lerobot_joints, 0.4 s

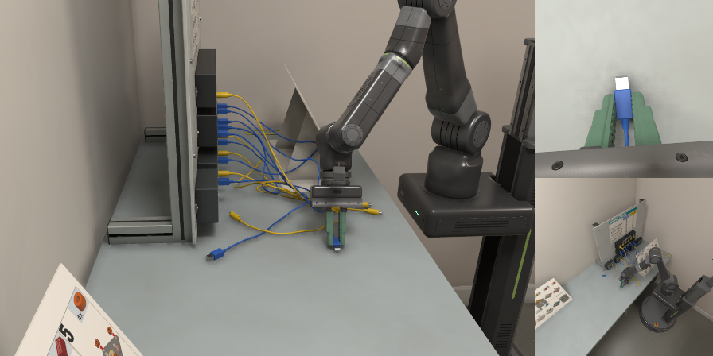R joints -35 41 92 36 36 -79, 460 314 16, 2 44 -90, 100 -5 0, 15. Torso joints 437. Base. Camera 714 1318 613, -9 -91 -40, -100 9 2
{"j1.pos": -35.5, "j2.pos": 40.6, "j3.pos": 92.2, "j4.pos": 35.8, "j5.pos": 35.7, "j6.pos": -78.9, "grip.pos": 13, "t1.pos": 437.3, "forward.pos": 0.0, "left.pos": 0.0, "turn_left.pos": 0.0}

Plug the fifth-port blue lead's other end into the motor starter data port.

{"j1.pos": -33.9, "j2.pos": 35.9, "j3.pos": 93.4, "j4.pos": 32.3, "j5.pos": 37.0, "j6.pos": -71.4, "grip.pos": 0, "t1.pos": 437.4, "forward.pos": 0.2, "left.pos": 0.0, "turn_left.pos": 0.0}
